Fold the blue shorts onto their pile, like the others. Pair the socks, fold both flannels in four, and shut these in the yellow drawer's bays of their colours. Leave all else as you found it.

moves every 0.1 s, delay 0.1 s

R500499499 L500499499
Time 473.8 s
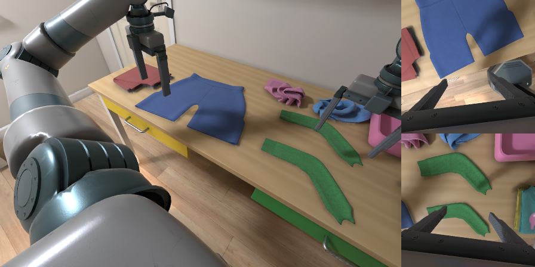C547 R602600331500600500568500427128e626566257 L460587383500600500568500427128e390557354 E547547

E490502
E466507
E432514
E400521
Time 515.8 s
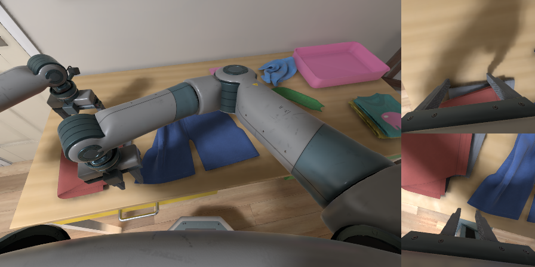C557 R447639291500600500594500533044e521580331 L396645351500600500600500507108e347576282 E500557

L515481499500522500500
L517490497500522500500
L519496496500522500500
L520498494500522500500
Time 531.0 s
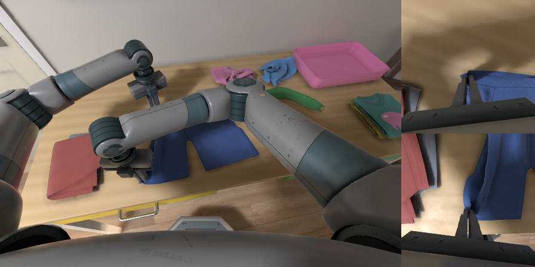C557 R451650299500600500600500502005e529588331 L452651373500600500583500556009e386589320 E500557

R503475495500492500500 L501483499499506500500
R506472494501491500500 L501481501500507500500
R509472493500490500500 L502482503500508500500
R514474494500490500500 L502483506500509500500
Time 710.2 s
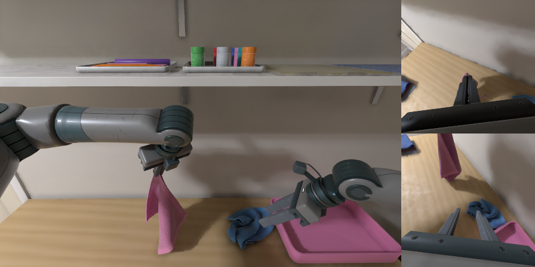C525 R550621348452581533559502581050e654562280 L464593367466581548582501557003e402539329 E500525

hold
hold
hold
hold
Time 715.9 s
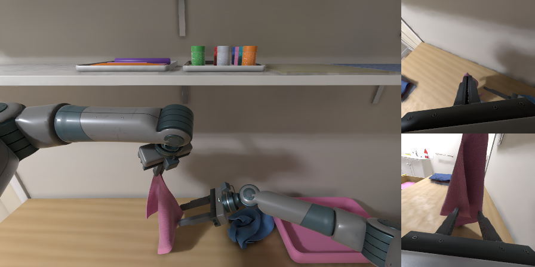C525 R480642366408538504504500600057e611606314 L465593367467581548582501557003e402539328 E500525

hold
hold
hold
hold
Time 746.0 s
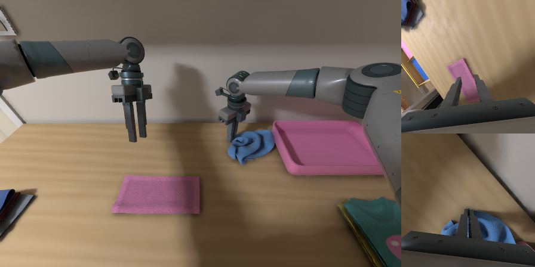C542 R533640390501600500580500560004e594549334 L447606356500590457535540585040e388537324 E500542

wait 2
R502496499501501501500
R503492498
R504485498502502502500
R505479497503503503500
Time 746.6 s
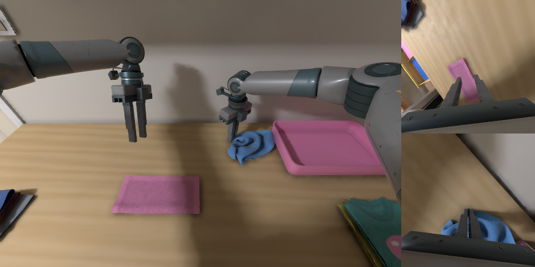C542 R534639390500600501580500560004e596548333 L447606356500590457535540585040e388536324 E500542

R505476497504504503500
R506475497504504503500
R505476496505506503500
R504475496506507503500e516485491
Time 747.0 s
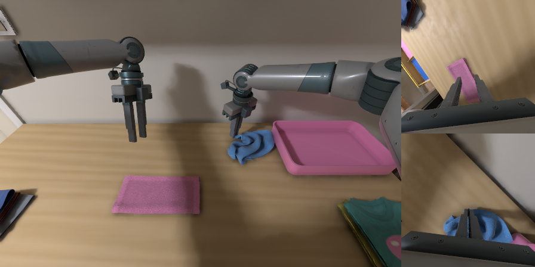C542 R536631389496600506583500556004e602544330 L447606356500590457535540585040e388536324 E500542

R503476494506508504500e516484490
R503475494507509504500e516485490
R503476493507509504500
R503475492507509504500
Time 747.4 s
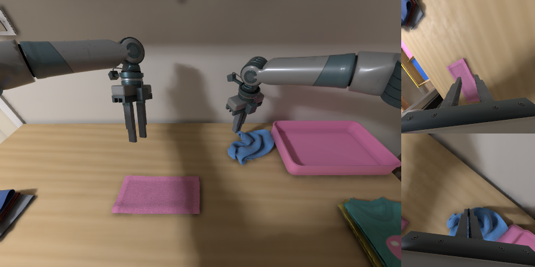C542 R537622387493599515588499547004e609538326 L447606356500590457535540585040e388536324 E500542

R503476491506509503500
R502476490506509503500
R501478490506508503500
R501481490506507503500
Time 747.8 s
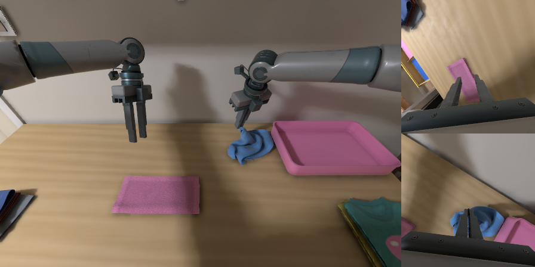C542 R538613384491596525593499536004e614534321 L447606356500590457535540585040e388537324 E500542

R501485492504506502500
R501489494503504502500
R500493496
hold
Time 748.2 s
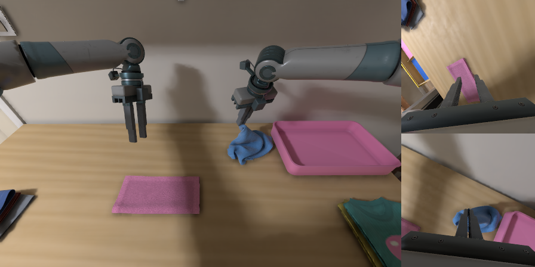C542 R538609382490595529595500531004e617532319 L447606356500590457535540585040e388537324 E500542

R500498499
hold
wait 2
L502499499503503499500
L505498499506507498505
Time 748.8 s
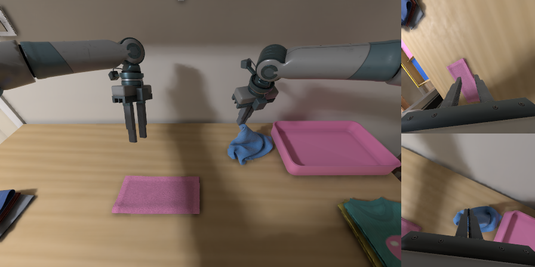C542 R538609382490595529595501531004e617532319 L447606356499590457535540585040e388537324 E500542

L508497500509511496500
L510497501511515494500
L512497502513517493500
L513498502513518493500
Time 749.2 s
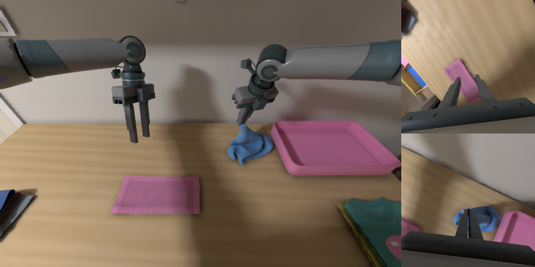C542 R538609382490595529595501531004e617532319 L451606357499595470551526582045e386535322 E500542

L514498503513517493500
L514498503513517493500
L515498503514517493500
L516498503514518493500
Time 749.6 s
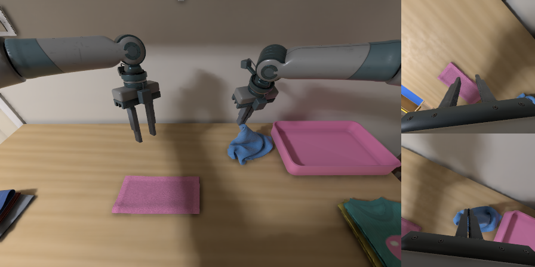C542 R538609382490595529595501531004e617532319 L455606358502599484567511573045e383535321 E500542

L517498503514518493500
L517498504513517493504
L517498504513517493500
L518498504513517493500e495503497
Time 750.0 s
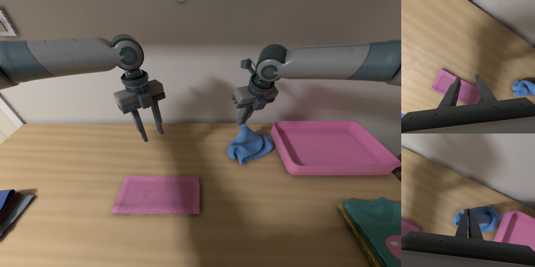C542 R538609382490595529595501531004e617532319 L461605359508600499582493557049e380537319 E500542

L519498504513517494500
L519497504514517493500
L519497503514518493500
L519497503514518493500
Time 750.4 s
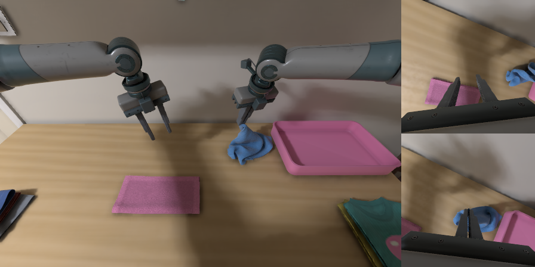C542 R538609382490595529595501531004e617532319 L468605361518598513591479536049e377538318 E500542

L519498503513518493500
L520497504513517493500
L521497504513517493500
L522497504513517493505
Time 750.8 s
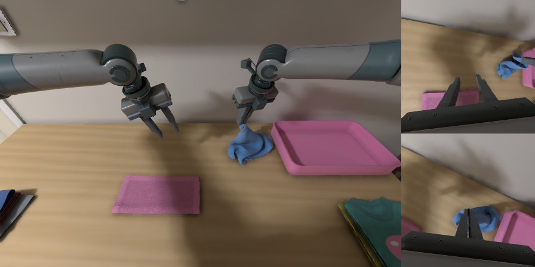C542 R538609382490595529595501531004e617532319 L475604363529593523594467511049e375542316 E500542

L522498504514518493500
L522497504514518493497
L521498504514517494500e495512498
Re497497501 L521498504515516494500
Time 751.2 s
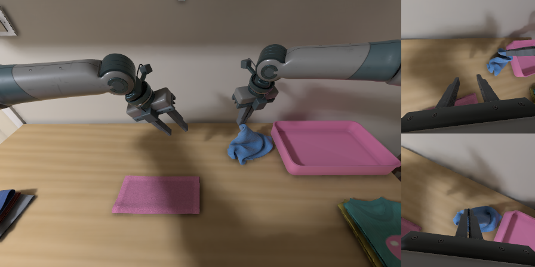C542 R538609382490595529595501531004e617532319 L482603365543585530590460485050e373547316 E500542

L522499504515516495500
L523499505516516495500
R500499499500501500500 L524500505516517495500
R500499499 L524501506516517495505
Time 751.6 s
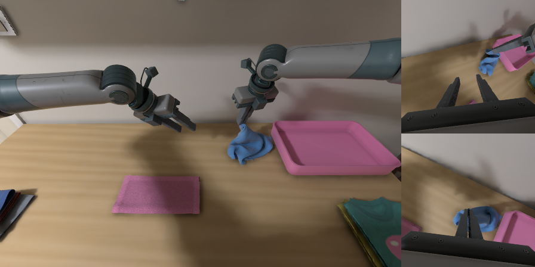C542 R538609382490595529595501531004e617530319 L490603367554576536582460460050e373551316 E500542

L524501506515516495500
L524501506515516495500
L524502506515516495500
L524502507516516495500
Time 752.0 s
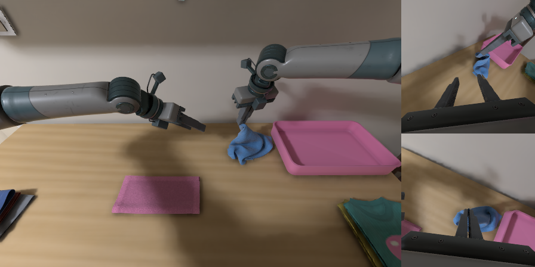C542 R538609382490595530595501530004e617530319 L500604369567565536568466435055e374557317 E500542

L525503506516516494500
L526504507516516494500
L526505507516517495500
L527504507516517495500e516504511
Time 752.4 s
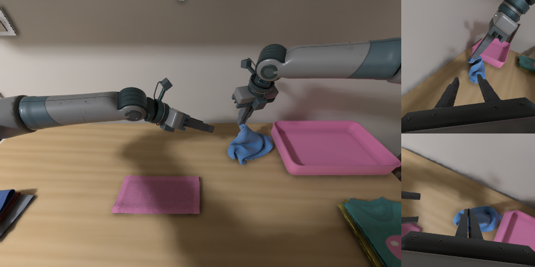C542 R538609382490595530595500530004e617530319 L508606372577554534553475419055e377563319 E500542

L527504506515516495500
L526503506515516495500
L523503506514514495500
L520504506513513496500
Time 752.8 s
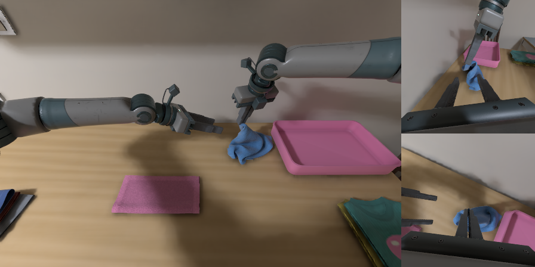C542 R538608382490595530595501530004e617530319 L518607375587543525532491406055e383564323 E500542

L517504504511510497500
L513502502508508498500
L507500501505504498500
hold
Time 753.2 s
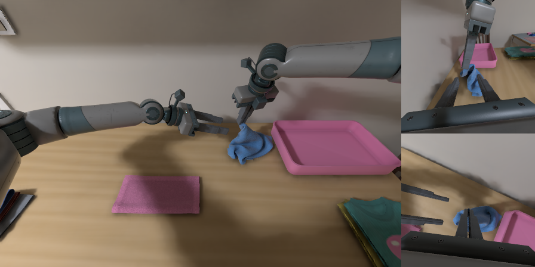C542 R538608382490595529595501530004e617530319 L523608376590539520522499402055e387575324 E500542

L500499499
hold
L500499498500500500500
L501500499500500500506
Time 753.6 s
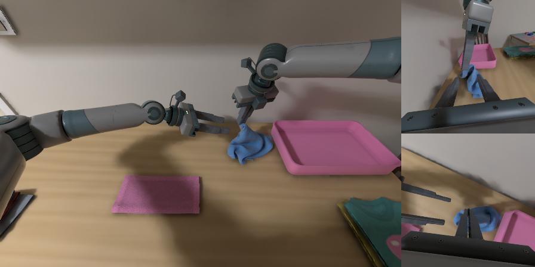C542 R538608382490595530595501530004e617530319 L523608376591537520521500402055e387575324 E500542

L503503500500501499500
L507508501500501498511
L511514502501501496500
L515517503501501495511
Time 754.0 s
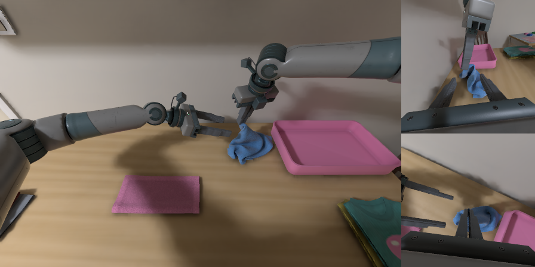C542 R538608382490595530595501530004e617530319 L525611377592535519520500402072e389581324 E500542

L518518503501502494500
L521516503501502494503e523539498
L522513503501502495500e524531500
L522511503e524521502
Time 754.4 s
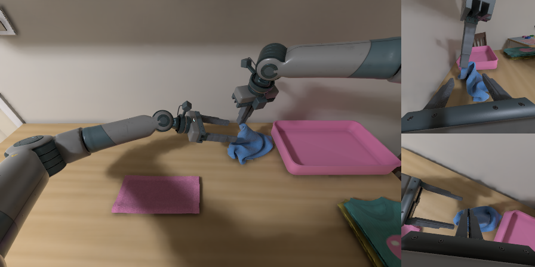C542 R538608382490595530595501530004e617530319 L533618379594528516517500401086e396593323 E500542

L523509503e524515504
L524508503e525510506
L524506504e524507506
L522505503e522504506
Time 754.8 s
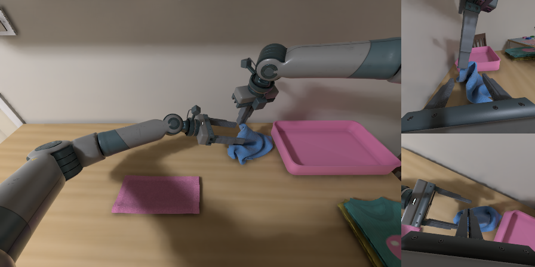C542 R538609382490595530595501530004e617530319 L542621380595528516517500401086e404598325 E500542

L517502502e517503505
L512500501e512502504
L507499500e508501502
Le504501501
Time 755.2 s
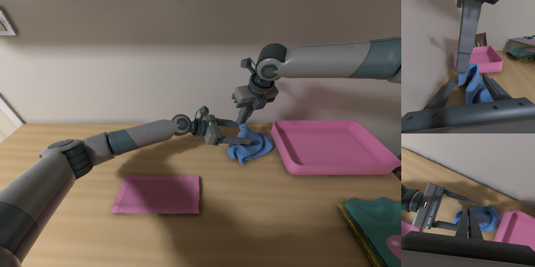C542 R538608382490595529595501530004e617530319 L546621381595528516517500401086e409597327 E500542

hold
L499499499
hold
hold
hold
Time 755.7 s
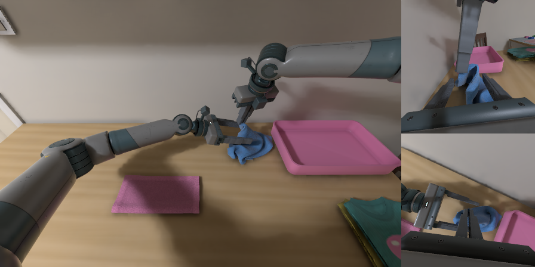C542 R538608382490595530595501530004e617530319 L546621381595528516517500401086e409597327 E500542

L499499499
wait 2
L499498499500500499482
L499498499500500499465
L499499500
L499499500500500500490
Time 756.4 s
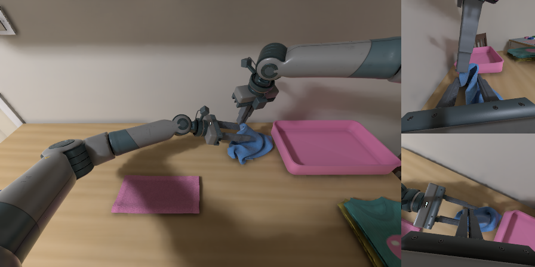C542 R538608382490595530595501530004e617530319 L546621381595527516517500401043e409598326 E500542

L499499500500500500490
L499498500501500500490
L499498500501500500490
L499499500500500500490
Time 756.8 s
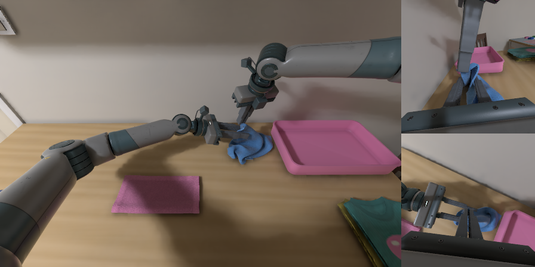C542 R538608382490595530595501530004e617530319 L545621382595527516517500401023e409598326 E500542

L499499500500500500490
L500499500500500500490
L500499500500500500490
L500499499500500500494
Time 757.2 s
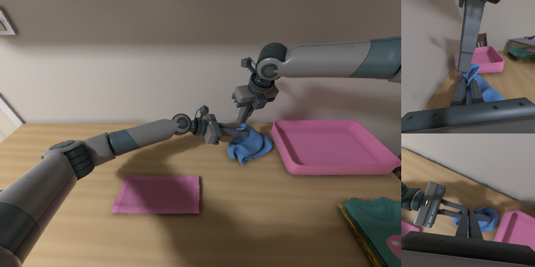C542 R538608382490595530595501530004e617530319 L545621382595527516517500401012e409598326 E500542

L500499499500500500494
hold
hold
R499499499500500500515
R499499499500500500508
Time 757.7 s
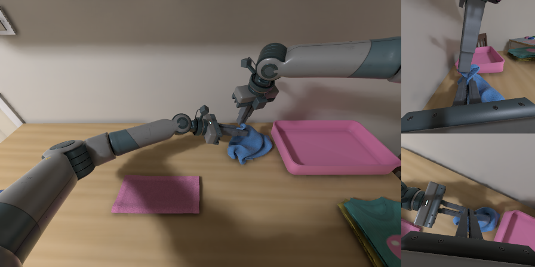C542 R538608382490595530595501530012e617530319 L545621382595527516517500401006e409599326 E500542

hold
L499499499
R500499499500500500512
hold
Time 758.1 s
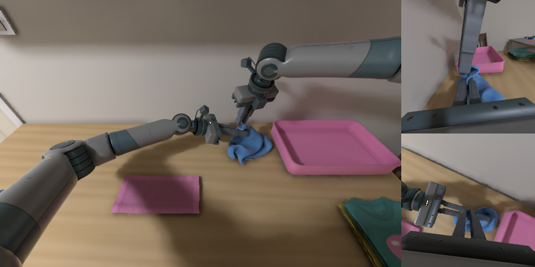C542 R538608382490595529595501530024e617530319 L545621382595527516517500401006e409599326 E500542

hold
hold
R500493498500497498509
R501487497498493497520
R501482497497489495500
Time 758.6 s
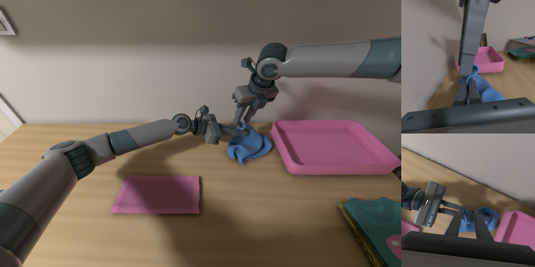C542 R538607382490595529595500532044e616529319 L545621382595527516517500401006e409599326 E500542

R501482497496486494500
R501486497496483494500
R501490497496481495500
R501493498496480496500
